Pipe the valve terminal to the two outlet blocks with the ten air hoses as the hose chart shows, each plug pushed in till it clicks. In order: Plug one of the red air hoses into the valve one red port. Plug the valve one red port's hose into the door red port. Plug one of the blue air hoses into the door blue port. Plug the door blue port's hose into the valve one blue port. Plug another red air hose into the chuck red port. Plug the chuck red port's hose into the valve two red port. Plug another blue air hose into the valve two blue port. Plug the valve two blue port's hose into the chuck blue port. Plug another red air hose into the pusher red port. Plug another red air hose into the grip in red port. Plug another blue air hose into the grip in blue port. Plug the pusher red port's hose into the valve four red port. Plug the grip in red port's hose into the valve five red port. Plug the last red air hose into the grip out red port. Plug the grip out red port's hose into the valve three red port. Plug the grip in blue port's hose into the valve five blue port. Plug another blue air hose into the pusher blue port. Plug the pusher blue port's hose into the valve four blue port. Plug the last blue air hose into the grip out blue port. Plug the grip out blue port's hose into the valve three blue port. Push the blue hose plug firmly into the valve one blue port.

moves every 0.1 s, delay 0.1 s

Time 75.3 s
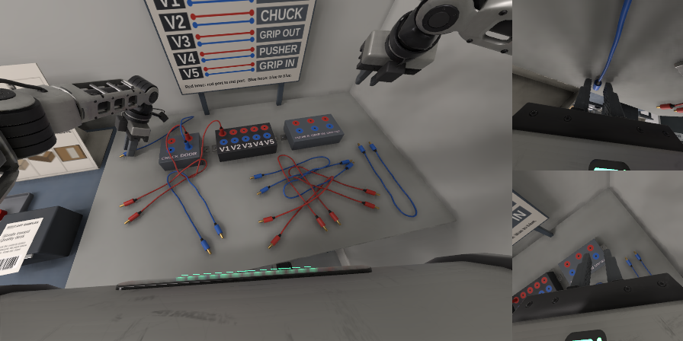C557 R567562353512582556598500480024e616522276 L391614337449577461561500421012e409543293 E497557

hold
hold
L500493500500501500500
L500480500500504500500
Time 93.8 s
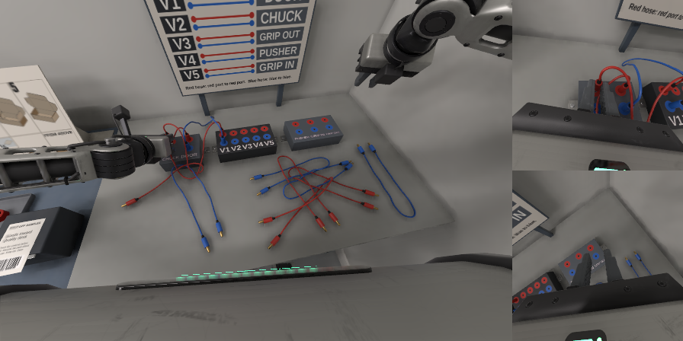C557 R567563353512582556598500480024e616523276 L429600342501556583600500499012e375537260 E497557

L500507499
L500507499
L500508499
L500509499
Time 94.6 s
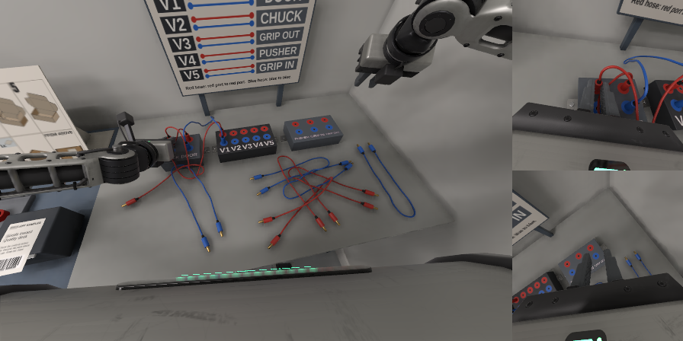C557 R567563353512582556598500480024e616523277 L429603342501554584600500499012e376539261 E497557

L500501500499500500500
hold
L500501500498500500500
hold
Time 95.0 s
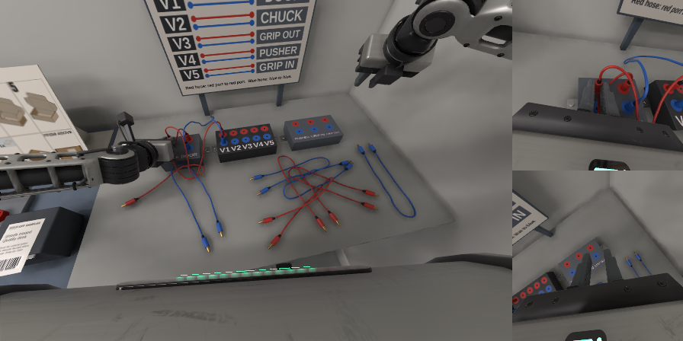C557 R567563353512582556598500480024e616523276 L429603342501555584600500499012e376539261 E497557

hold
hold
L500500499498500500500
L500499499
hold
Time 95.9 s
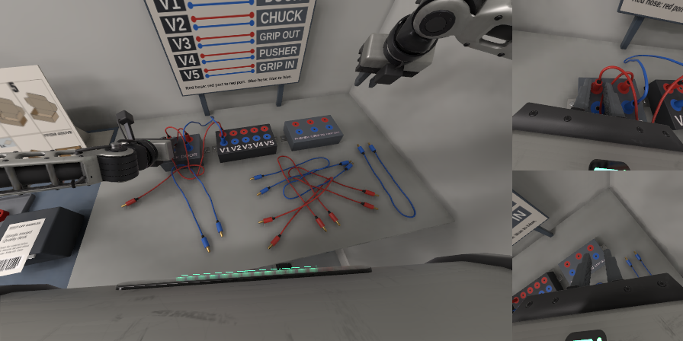C557 R567563353512582556598500480024e616523276 L430603341501556583600500499023e376538261 E497557

hold
L499494495
L499484485
L499478478496501500500
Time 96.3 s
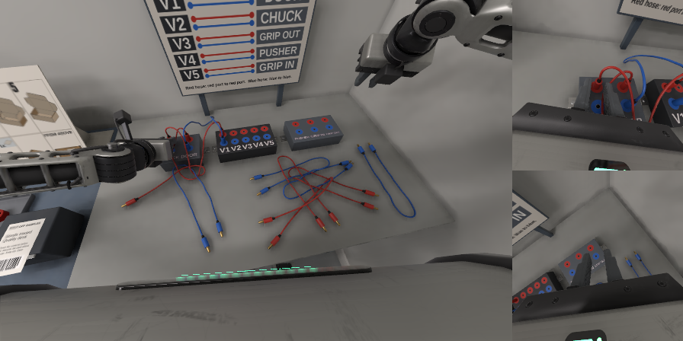C557 R567563353512582556598500480024e616523276 L429598337501557582600500499023e374537258 E497557

L500480476489504501500
L500485478481506502500
L500490480476508503500
L500492482474510504500
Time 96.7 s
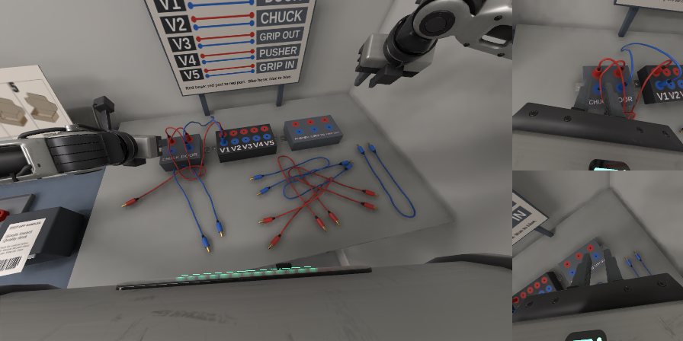C557 R567563353512582556598500480024e616523276 L429593328505575565600501491023e371529251 E497557

L498494482473510505500
L497495481473510506500
L495496479473511507500
L492498479473512508500
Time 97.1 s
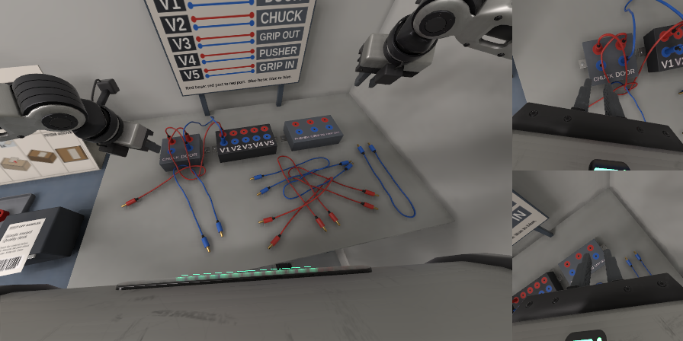C557 R567563353512582556598500480024e616523276 L428590320505595530597503474023e373523255 E497557

L490501480474512510500e511487523
L489502480475512511500
L487502480476512513500
L486502479478513514500
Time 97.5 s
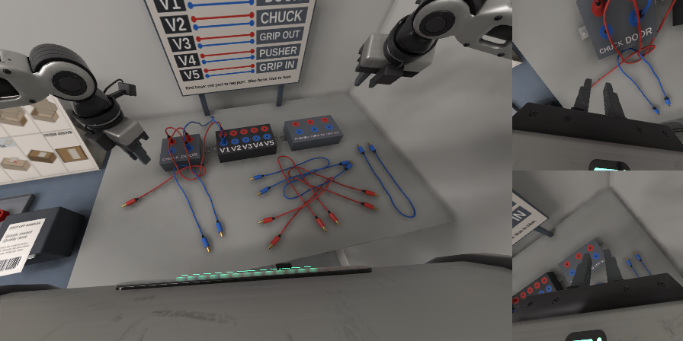C557 R567563353512582556598500480024e616523276 L422591309488599488588505453023e378519265 E497557

L485502479479515515500
L484502477481516516500
L483502475483517516500
L482505475486519515500e511498513
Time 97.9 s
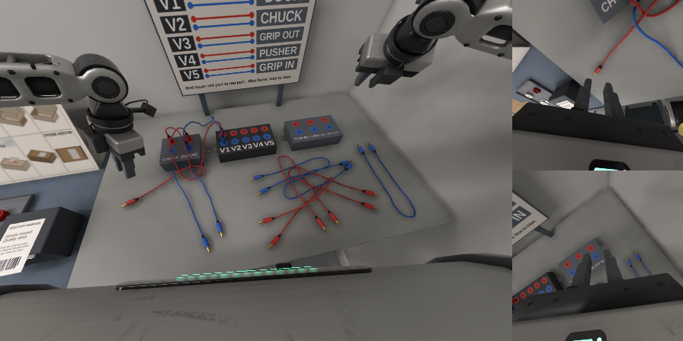C557 R567563353512582556598500480024e616523276 L416592300464588470574508433023e384518273 E497557

L483513478490520514500
L487518484495516510500
L493521492498509505500
L497517498499504502500
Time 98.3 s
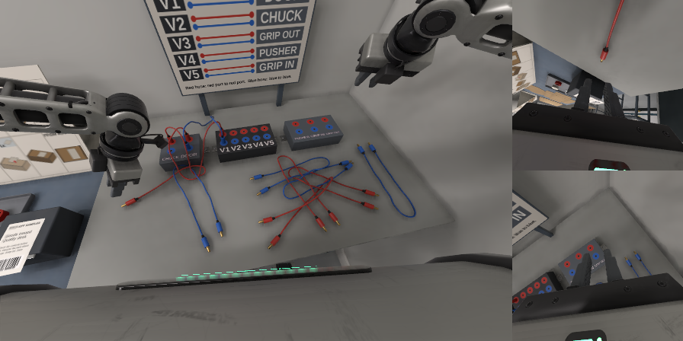C557 R567563353512582556598500480024e616523276 L410599293444578473555510417023e386520277 E497557

L499509500
hold
hold
L500511501500499501500
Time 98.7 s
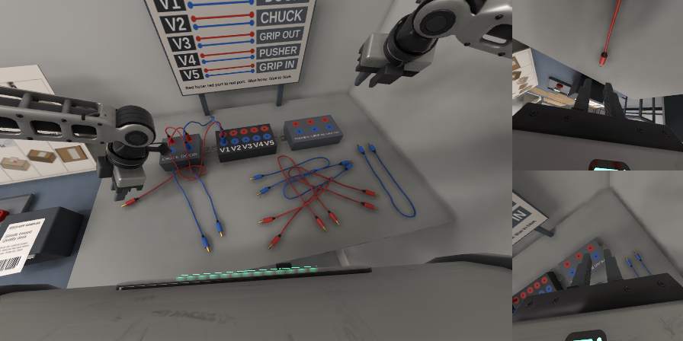C557 R567563353512582556598500480024e616523276 L410601293443578473554510417023e387521278 E497557

L501522502
L500525501499499501500
L500523501499499501500
L500518501
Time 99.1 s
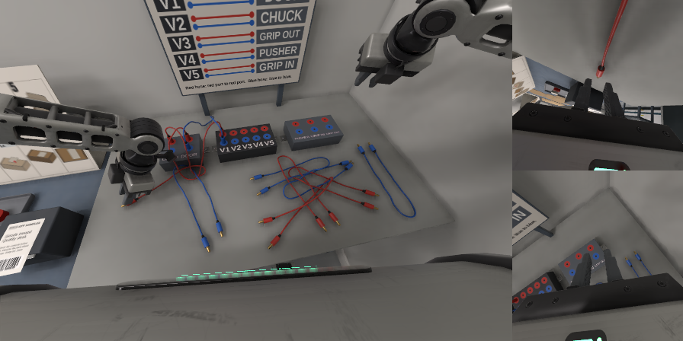C557 R567563353512582556598500480024e616523276 L410611293442576471555510417023e390527282 E497557

L500513501
L499508500
L500504500
hold
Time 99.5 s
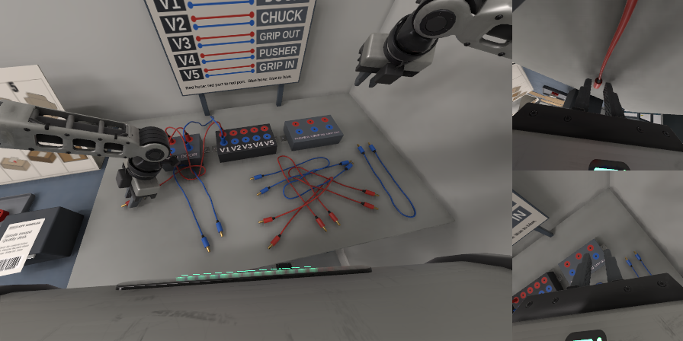C557 R567563353512582556598500480024e616523276 L410615294442576471555510417023e391529283 E497557

hold
hold
L500500500500500500477
hold
hold
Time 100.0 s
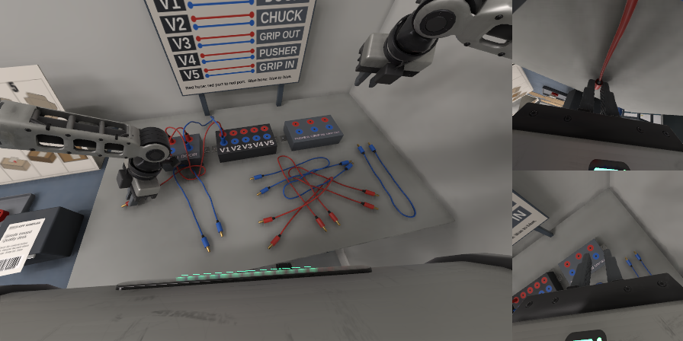C557 R567563353512582556598500480024e616523276 L410615294442576471555510417012e391529283 E497557

hold
L500493500500499499500
L500480500501498499500
L501467500502497497500
L502458501504494494500e482474479
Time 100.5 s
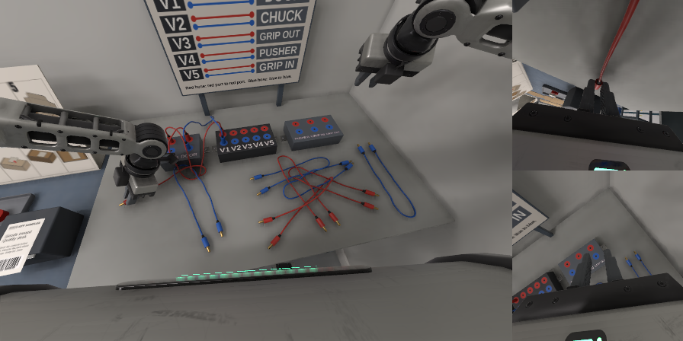C557 R567563353512582556598500480024e616523276 L410607294445578471557510419012e388525279 E497557

L504452501506490491500
L506449500508488489500
L508448501509487488500
L512447505510486488500
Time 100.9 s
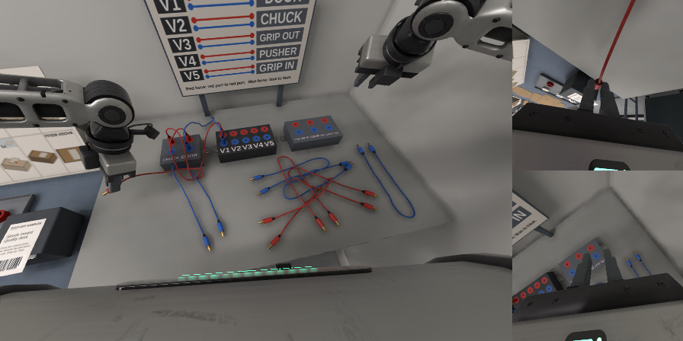C557 R567563353512582556598500480024e616523276 L413585294463589474572509431012e379516266 E497557

L519451511512484489500
L527457517514483489500e500484492
L535466523515483489500e506483502
L542476529516483489500e510486511
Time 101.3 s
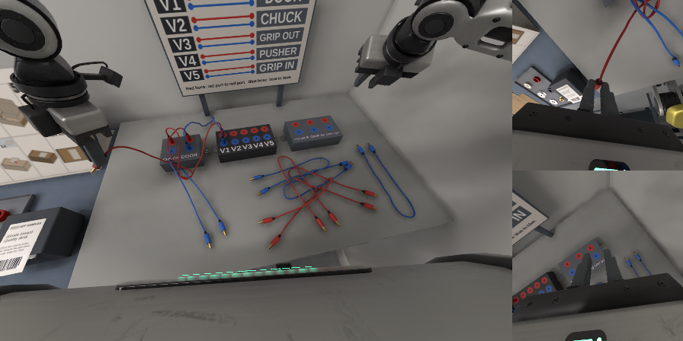C557 R567563353512582556598500480024e616523276 L424566301484598487588508453012e378509261 E497557

L547485533518483490500e514488518
L549491535519482492500e517489522
L549496535520482493500e521489524
L547499536520482494500e524488525
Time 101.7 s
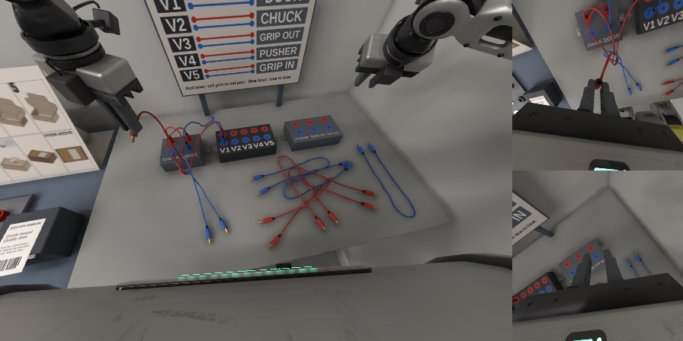C557 R567563353512582556598500480024e616523276 L442561314496600509597506476012e386504271 E497557

L546500536521482495500e530488528
L545501536521482497500e538488531
L546503535521482499500
L546507534520482500500
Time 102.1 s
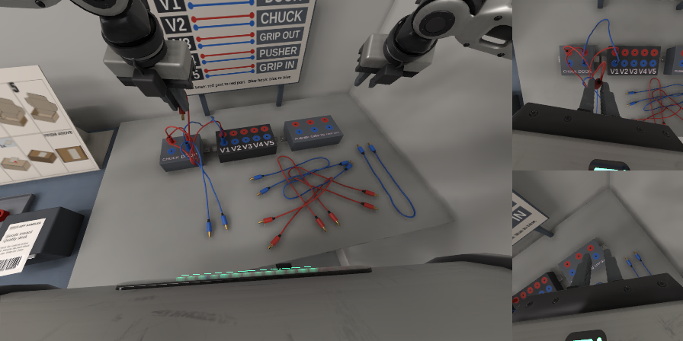C557 R567563353512582556598500480024e616523276 L465561332493591541600503509012e402498284 E497557

L541514534519483502500
L533523533518484503500
L522534529517485504500
L510544524516486504500
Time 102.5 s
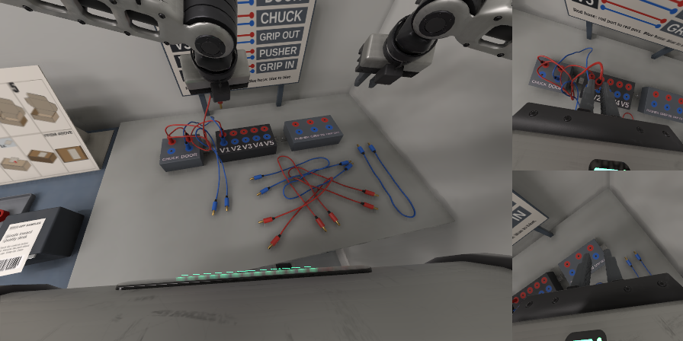C557 R567563353512582556598500480024e616523276 L478569344480579557595502532012e426502297 E497557

L501547518514488504500e536529515
L496546511512490505500
L496540506508493504500
L497533503
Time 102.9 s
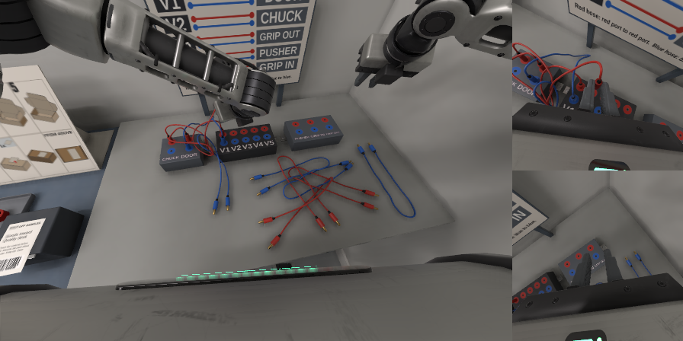C557 R567563353512582556598500480024e616523276 L479588351464566566588500548012e440515302 E497557

L499523501
L500512499
L500505499
hold
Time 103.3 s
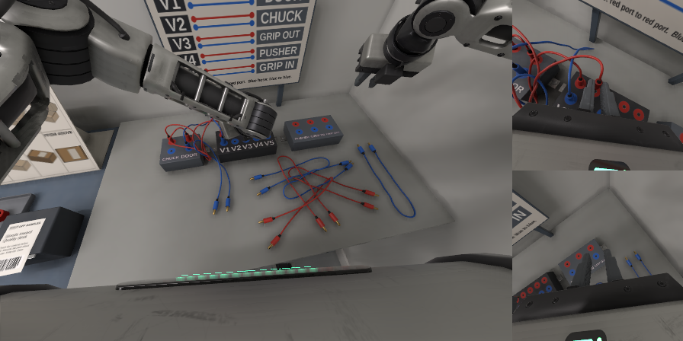C557 R567563353512582556598500480024e616523276 L479596351463564567587500549012e441520303 E497557

hold
hold
L501501500
L501503500
L502505500
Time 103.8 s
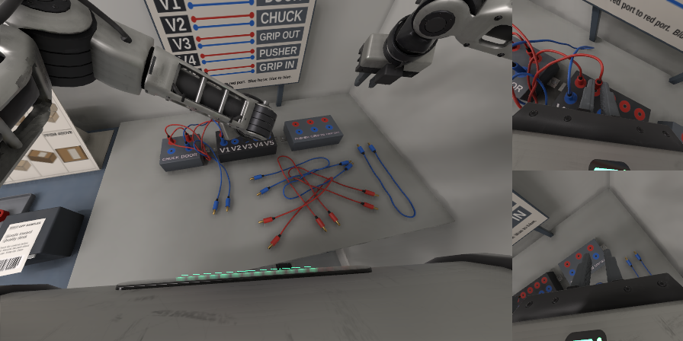C557 R567563353512582556598500480024e616523276 L479597351463564567587500549012e442520303 E497557

L501506500
L500506500
L500506500
L500506500
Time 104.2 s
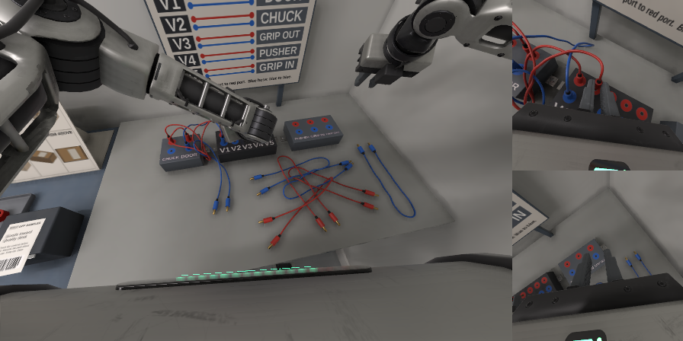C557 R567563353512582556598500480024e616523276 L479600351463564567587500549012e442522303 E497557

L500506500501500500500
L500506500
L500507500
L500508500
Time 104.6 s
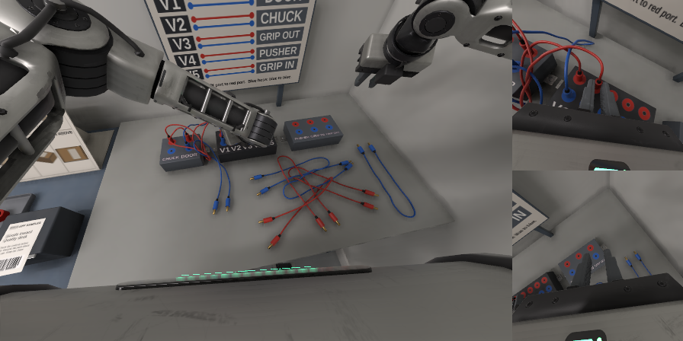C557 R567563353512582556598500480024e616523276 L479602352462563568587499549012e443524303 E497557

L500509500
L500511500
L500512500
L500511500
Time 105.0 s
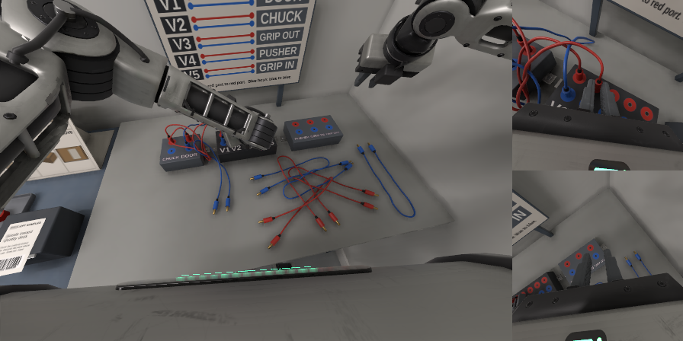C557 R567563353512582556598500480024e616523277 L479603352462562568587499549012e444525304 E497557

L500513500
L500500500498500499500
L500498500
hold
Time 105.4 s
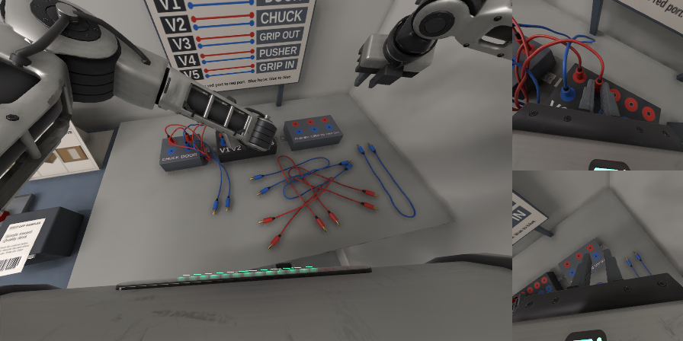C557 R567563353512582556598500480024e616523276 L479604351462564567587500549012e443525303 E497557

hold
hold
hold
L501497500500500500500
L501496500
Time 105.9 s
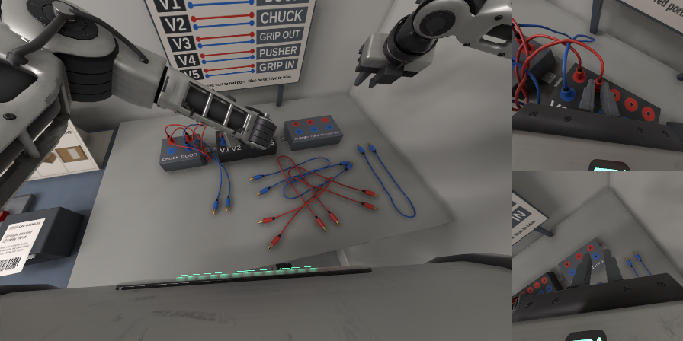C557 R567563353512582556598500480024e616523276 L479604351462564567587500549012e443525303 E497557

hold
hold
hold
L500500500500500500500
hold
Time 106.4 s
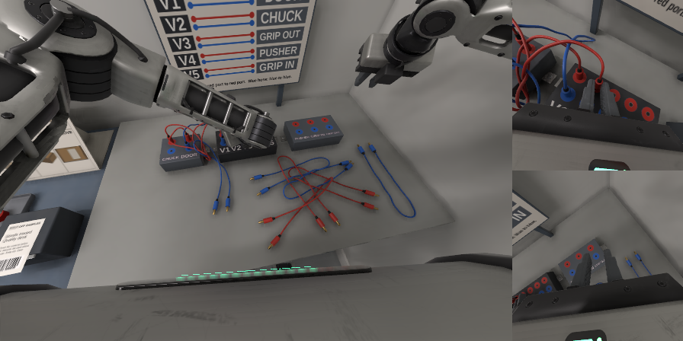C557 R567563353512582556598500480024e616523276 L479604352462565566587500550012e443525303 E497557

hold
hold
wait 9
L500500500500500500514
L500500500500500500511
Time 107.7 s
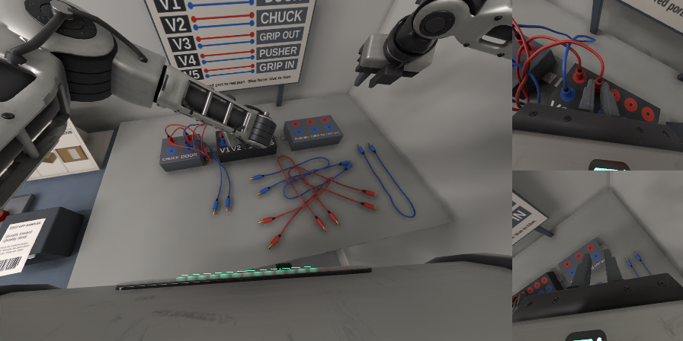C557 R567563353512582556598500480024e616523276 L479604352462565566587500550026e443525303 E497557

hold
hold
L502495496
L507485486501500500500
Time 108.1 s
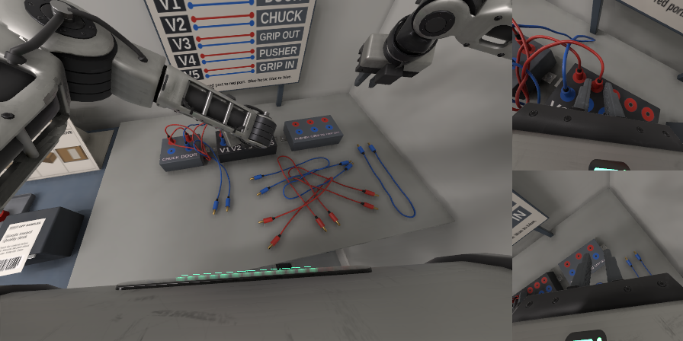C557 R567563353512582556598500480024e616523276 L479603351462565566587500549023e443525303 E497557

L512476477500501500500
L515471471497502499500
L516470468492504496500
L516473467484507493500
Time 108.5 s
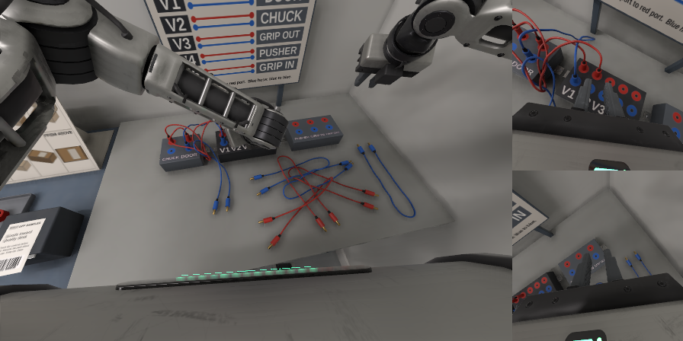C557 R567563353512582556598500480024e616523276 L486591339467569564589499546023e442516303 E497557

L513479466479510490500
L506486465476511490500
L498495466475511491500
L492503468475511492500
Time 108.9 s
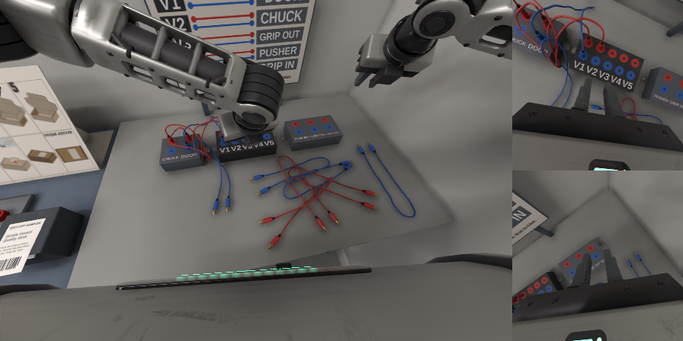C557 R567563353512582556598500480024e616523276 L488584324486590541595500532023e428512300 E497557

L487508468475511493500
L484510468474511494500e467511491
L483510469474510495500
L482509469474510496500
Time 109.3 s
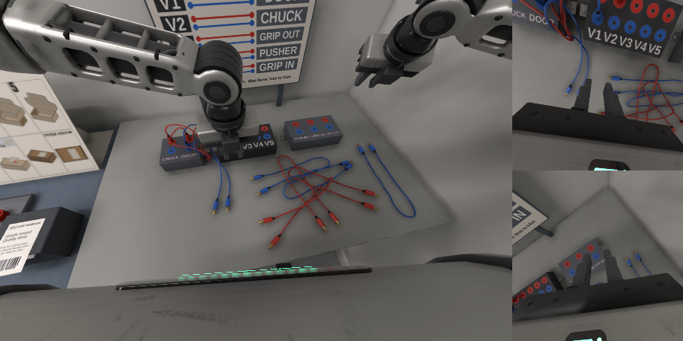C557 R567563353512582556598500480024e616523276 L482588310499600505599500516023e413517297 E497557

L480509468474511497500
L479509467474511498500
L480512469476510499500
L483518473479509500500
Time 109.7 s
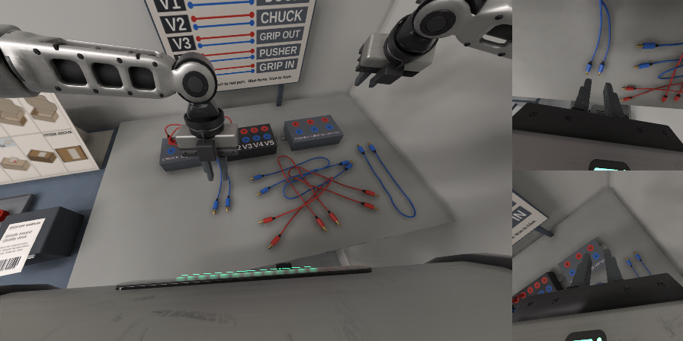C557 R567563353512582556598500480024e616523276 L472593294500593463600499498023e406525294 E497557

L487522481483507501500
L493522491490504501500e506512503
L498517498e504507502
L500508500500501500500
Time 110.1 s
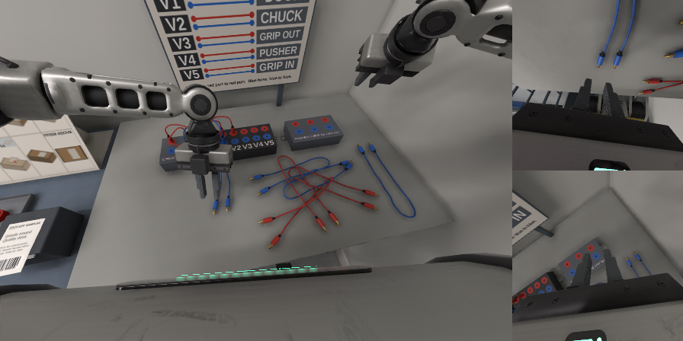C557 R567563353512582556598500480024e616523276 L470601290497587452600499493023e406531294 E497557

hold
hold
hold
L500511502501500501500
L500522502502501500500
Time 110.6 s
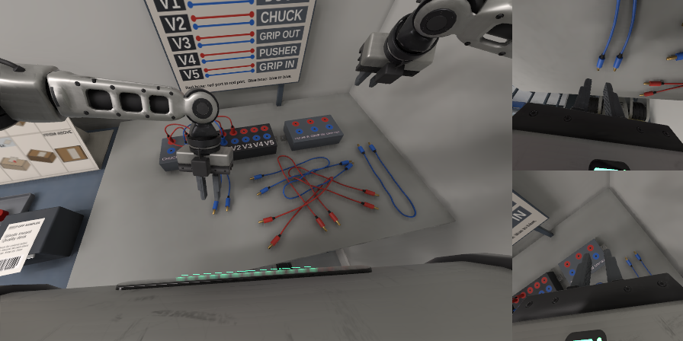C557 R567563353512582556598500480024e616523276 L470603291496588452600500492023e407533294 E497557

L500525502
L500522501501501500500
L500517501
L500512501
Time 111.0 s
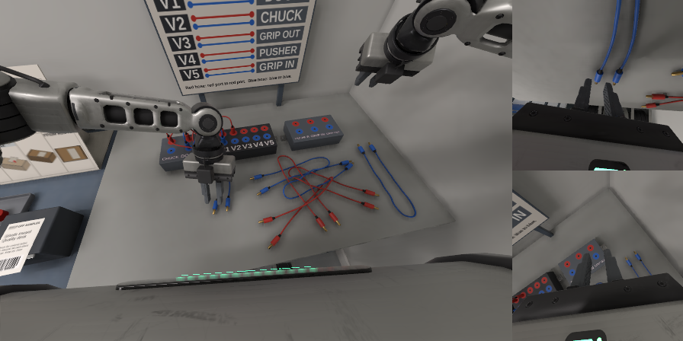C557 R567563353512582556598500480024e616523276 L470613291496588454600500490023e409538295 E497557

L500508500
L500504500
hold
hold
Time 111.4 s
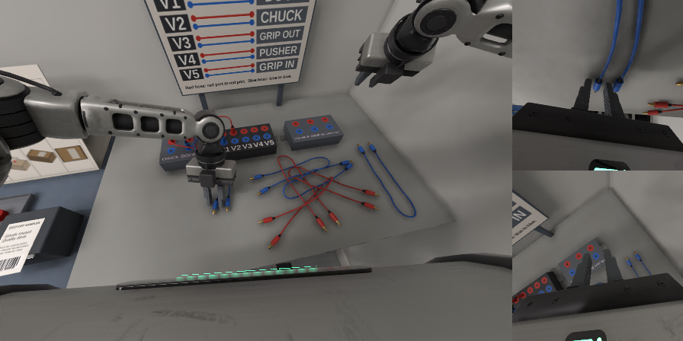C557 R567563353512582556598500480024e616523276 L470615291496589454600500490023e409539295 E497557

L500502500
L500503500
hold
hold
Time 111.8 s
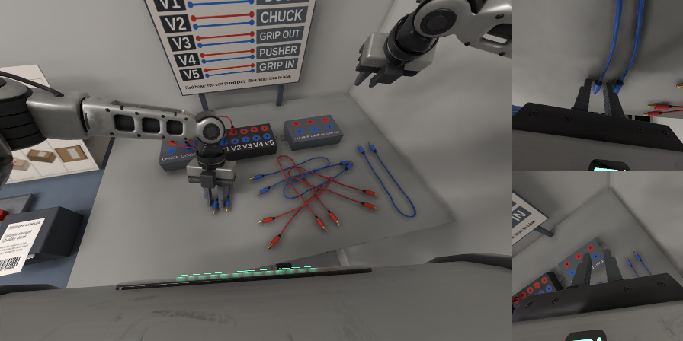C557 R567563353512582556598500480024e616523276 L470616291496589454600500490023e409540295 E497557

hold
L500500500500500500477
hold
hold
hold
